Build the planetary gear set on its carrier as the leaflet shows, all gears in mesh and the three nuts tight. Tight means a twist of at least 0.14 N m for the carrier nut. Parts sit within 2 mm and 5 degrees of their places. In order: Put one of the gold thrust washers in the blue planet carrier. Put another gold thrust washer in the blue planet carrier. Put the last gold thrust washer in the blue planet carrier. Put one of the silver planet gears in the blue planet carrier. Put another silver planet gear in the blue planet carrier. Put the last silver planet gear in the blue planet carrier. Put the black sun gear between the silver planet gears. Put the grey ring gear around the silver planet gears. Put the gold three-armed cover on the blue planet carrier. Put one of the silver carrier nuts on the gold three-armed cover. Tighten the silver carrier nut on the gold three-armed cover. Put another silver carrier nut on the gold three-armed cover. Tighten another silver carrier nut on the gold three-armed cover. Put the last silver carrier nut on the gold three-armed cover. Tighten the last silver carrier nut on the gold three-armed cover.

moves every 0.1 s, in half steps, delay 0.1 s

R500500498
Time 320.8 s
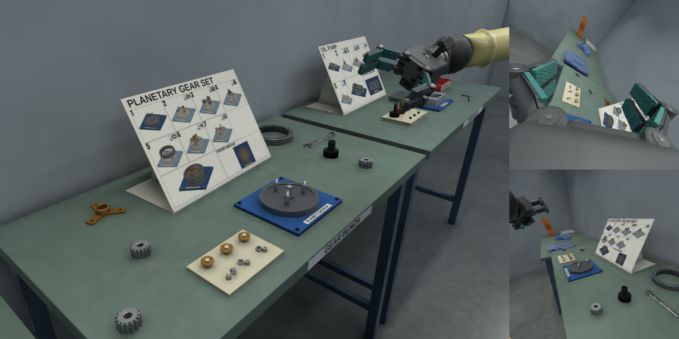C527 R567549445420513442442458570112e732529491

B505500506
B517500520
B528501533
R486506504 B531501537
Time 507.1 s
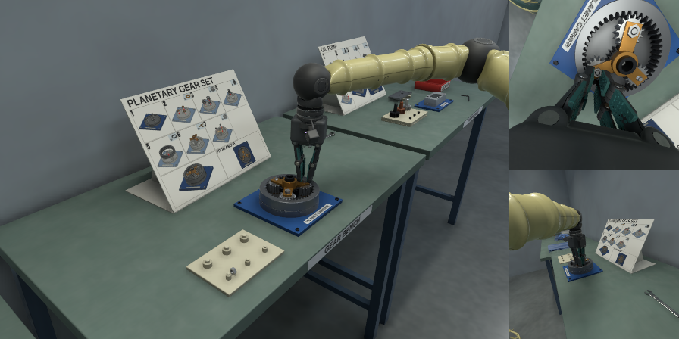C527 R535614475500600500408500539012e648552514

R511498488500600500500e508488499
R508498487500598500500e504484497
R506498487500598500500e499484496
R502498486500598500500e495484495
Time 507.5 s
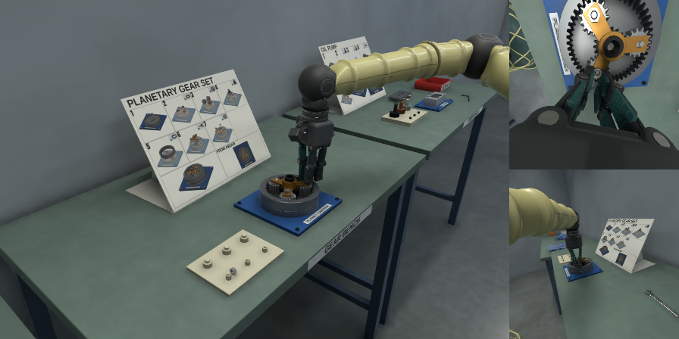C527 R537614472500600500461499592012e649549514

R500498486500598500500e495484495
R496498486500598500500e491482493
R494498487500600500500e489484493
R492498487500600500500
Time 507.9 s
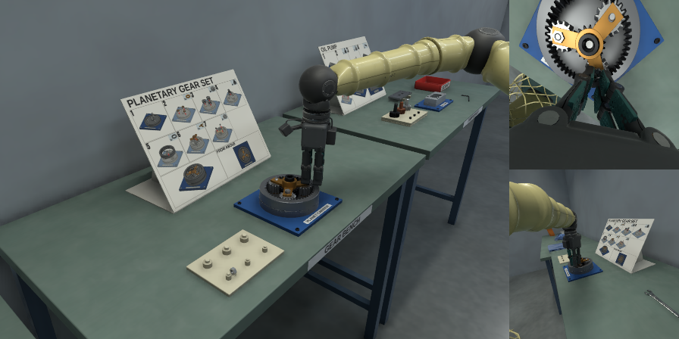C527 R537614469500600500534500594012e648545513

R488498489500598500500
R489498491502594500500
R491498495502566500500
R496498499502528500514
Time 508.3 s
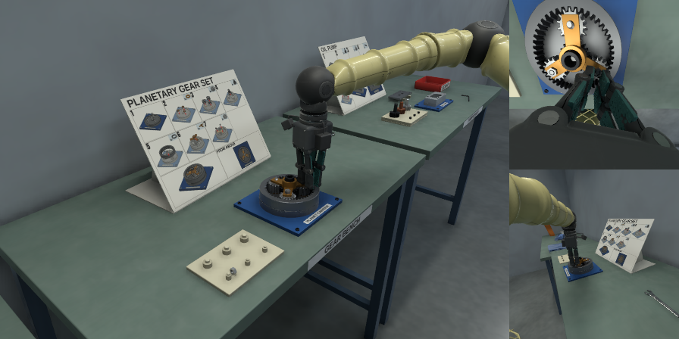C527 R535614466500600500591500541012e645540511

R508498501500474500509e507512505
R518498500500424500500e517520510
R521502503500402500500e519518509
R519500507500400500500e521516509
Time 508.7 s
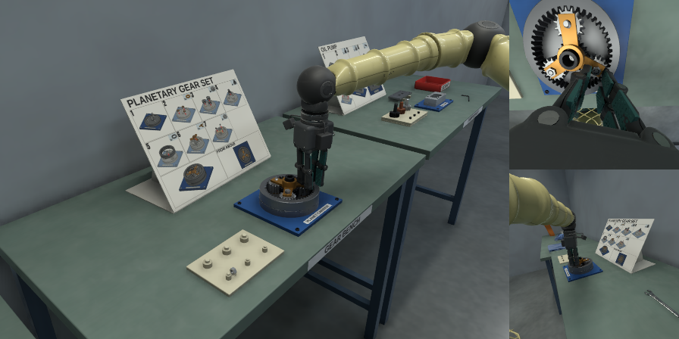C527 R537614466500600500581500559021e647542512

R516500514500402500500e524520511
R509500519500402500500e517522510
R503500524500402500500e511520507
R499500522500404498500e507516505
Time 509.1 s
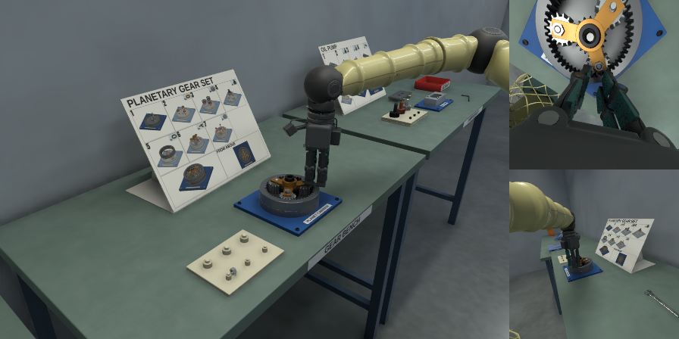C527 R540614470500600500508500600021e652547514

R495498521500406498500e501516504
R491500519500406500500e496514503
R486500518500404500500e494516503
R484498514500402500500
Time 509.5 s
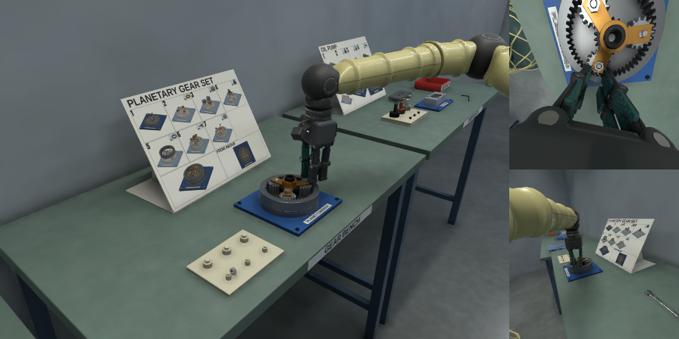C527 R539614475500600500440500580021e651551515

R481500509500402500500
R476500503500404500500
R477500497500402500500
R480500489500398500500e480514499
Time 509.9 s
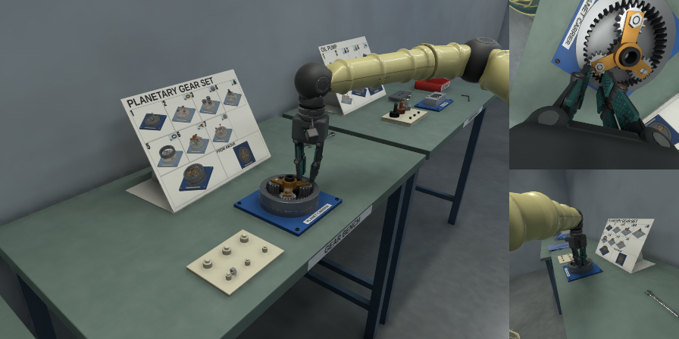C527 R535614477500600500404500528021e649552514

R484500488500410500500e480518499
R491500493500450500500e490508499
R497500496500486500500
hold
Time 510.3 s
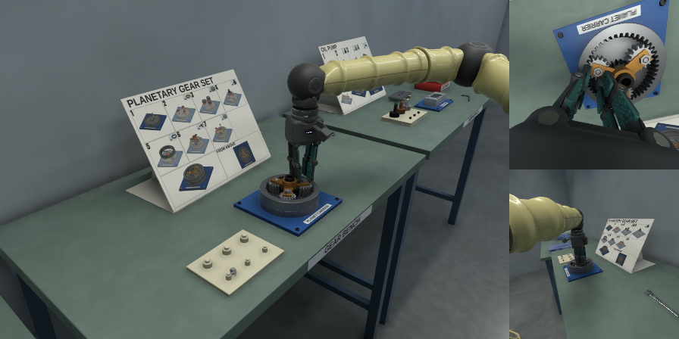C527 R532614475500600500405500468021e645555514

hold
R500500500500506500479
R502500500500518500500
R508498501500550500500
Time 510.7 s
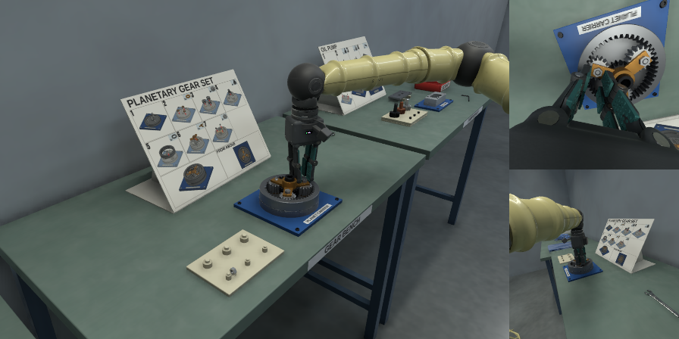C527 R532614475500600500404500471013e645554514

R514498500500582500500
R516498498502596500500e516490502
R516498496502598500500e512492500
R513498492500598500500e512490500
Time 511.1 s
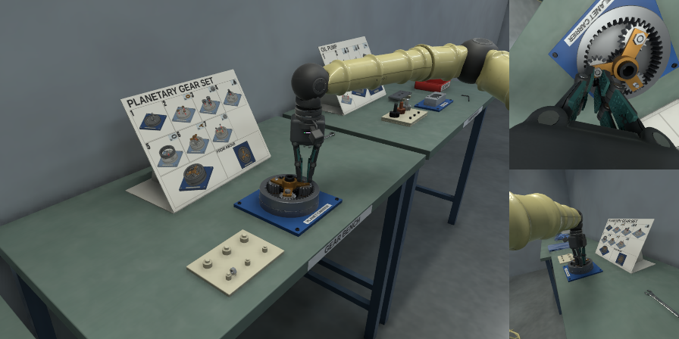C527 R535614475500600501405500531012e648552514

R513498490500598500500
R511498488500598500500
R508498487500600500500
R504498485500598500500e502488498
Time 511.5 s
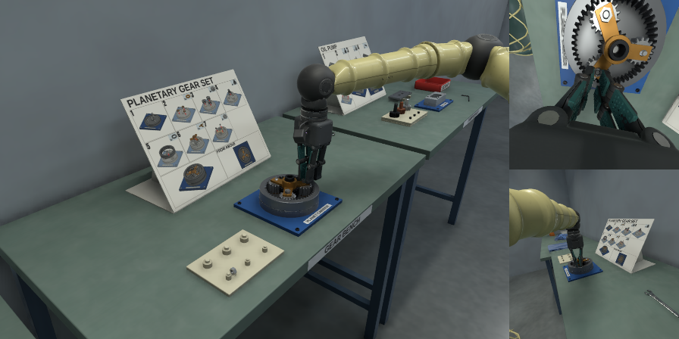C527 R537614473500600500444500583012e649549514

R502498484500598500500e495490497
R498498484500600500500e493486495
R496498484500600500500e491480493
R492498487500598500500e489482493
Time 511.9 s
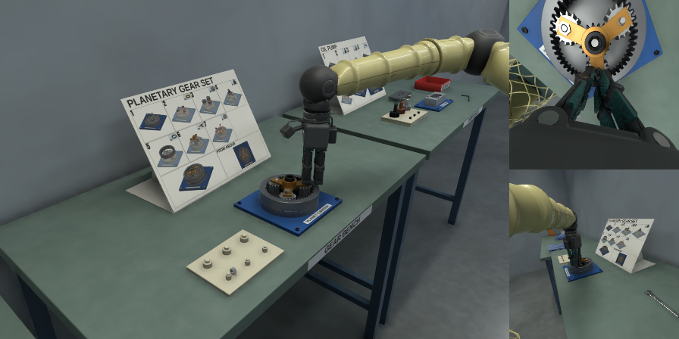C527 R538614469500600500516500599012e649546513

R490498487500598500500e489482493
R488498489502600502500e487482492
R487498492502594502500
R491498495500566500500
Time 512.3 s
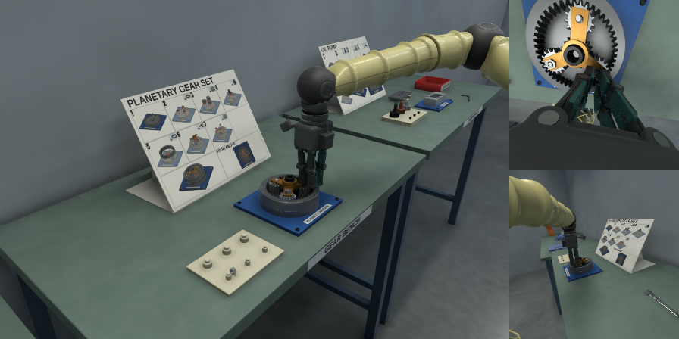C527 R536614466500600500584500554012e645541511

R496498499500528500514
R506498501500472500509
R518498502500424500500
R521500503500404500500e522522511
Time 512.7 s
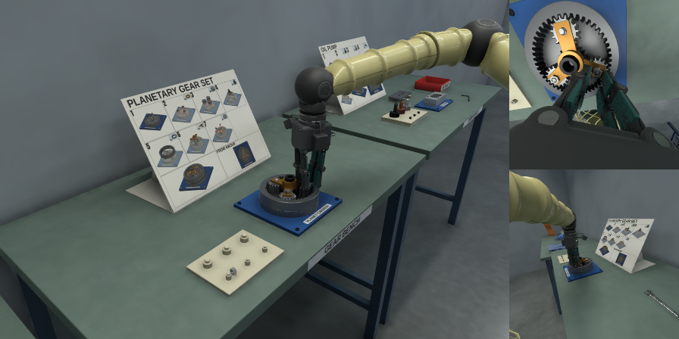C527 R536614466500600500586500552021e647541511

R519500507500400500500e522524511
R516500514500402500500e522522511
R509500519500404500500e515518508
R503500522500402500500e511518507
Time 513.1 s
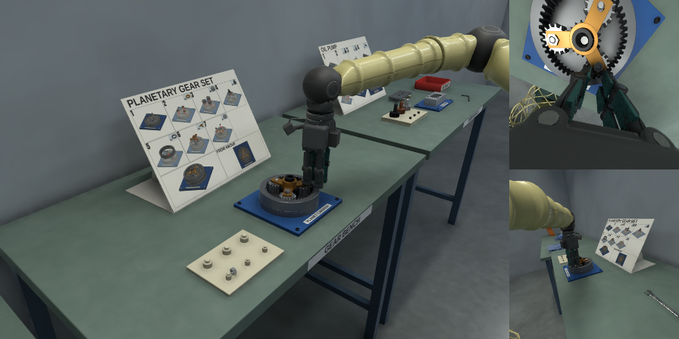C527 R540614468500600500527500596021e651546514

R499500522500404498500e507518505
R495500523500406498500e501516504
R491500519500406500500e498512502
R486500516500402500500e494516503
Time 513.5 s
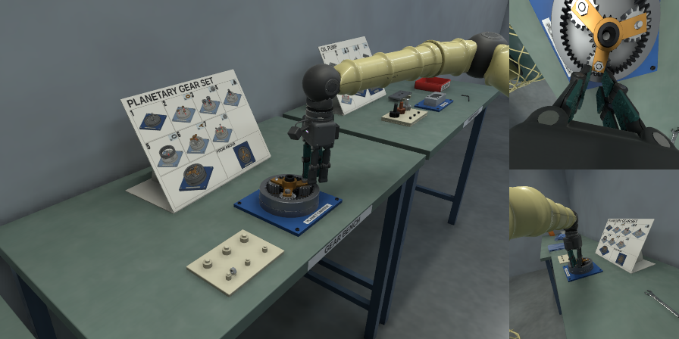C527 R539614474500600500456500590021e652550515

R484500514500402500500
R479500511500402500500
R476498503500402500500
R477498495500402500500
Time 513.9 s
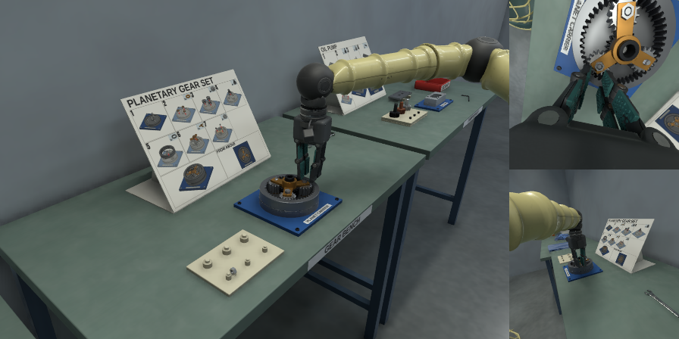C527 R535614477500600500407500536021e648552514

R480500489500400500500e480514499
R484500488500410500500e480518499
R493500493500450500500e490508499
R500500498500486500500
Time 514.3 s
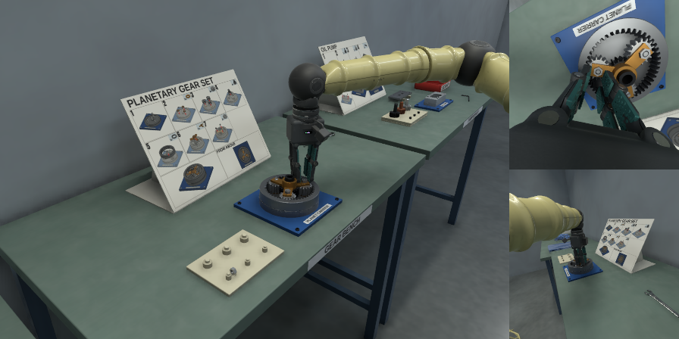C527 R532614475500600500405500469021e645554514

R500500498
hold
hold
R500500500500500500479
